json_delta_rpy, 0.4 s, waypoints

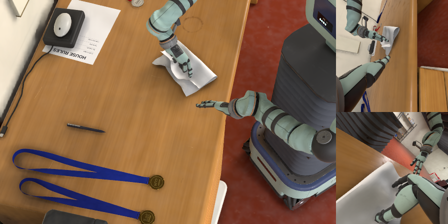R 451 -321 766, 0 0 -100, -13 99 0, 49, tips 13 -3 104, 13 82 105, 6 37 62. L 479 -58 781, 40 9 -91, -21 98 0, 24, tips 47 -87 63, 23 -120 81, 4 -127 89. Camera 953 576 2253, -21 -45 -87, -85 52 -6

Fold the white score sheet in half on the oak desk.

{"right": {"position": {"x": 0.1, "y": 0.2, "z": -0.7}, "grip": 0.59, "thumb": {"thumb_x": 0.2, "thumb_y": 1.2, "thumb_z": 0.1}, "index": {"index_x": -1.0, "index_y": 0.0, "index_z": 0.0}, "middle": {"middle_x": 0.0, "middle_y": -0.1, "middle_z": 0.0}}, "left": {"position": {"x": 6.9, "y": -22.2, "z": -2.2}, "rotation": {"roll": 1.1, "pitch": 2.3, "yaw": -6.0}, "grip": 0.29, "thumb": {"thumb_x": -0.2, "thumb_y": -0.2, "thumb_z": -0.5}, "index": {"index_x": 0.1, "index_y": 0.0, "index_z": 0.0}, "middle": {"middle_x": 0.1, "middle_y": -3.1, "middle_z": -4.3}}}
